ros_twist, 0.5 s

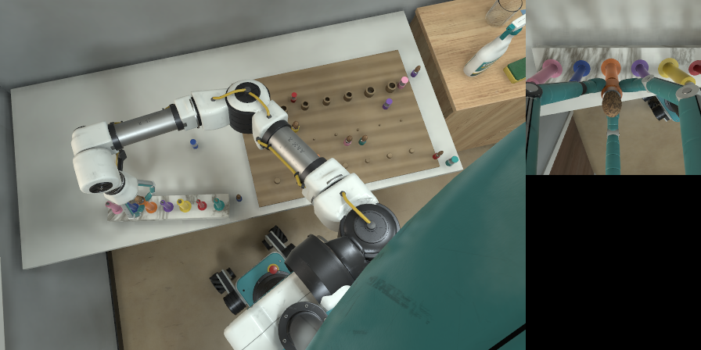R 467 140 137, -3 -1 -100, -91 -40 3, 16, tips 0 -16 198, 11 7 198, -12 6 198. Base. Camera 91 1 1212, 20 -16 -97, -62 -79 0

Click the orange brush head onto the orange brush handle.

twist: {linear: {x: -0.001, y: 0.001, z: -0.006}, angular: {x: 0.00, y: 0.00, z: 0.00}}
gripper: {position: 0.041}
thumb: {thumb_x: 0.000, thumb_y: 0.000, thumb_z: 0.000}
index: {index_x: 0.003, index_y: -0.003, index_z: 0.001}
middle: {middle_x: 0.000, middle_y: 0.000, middle_z: 0.000}
cmd_vel: {linear: {x: 0.000, y: 0.000}, angular: {z: 0.000}}
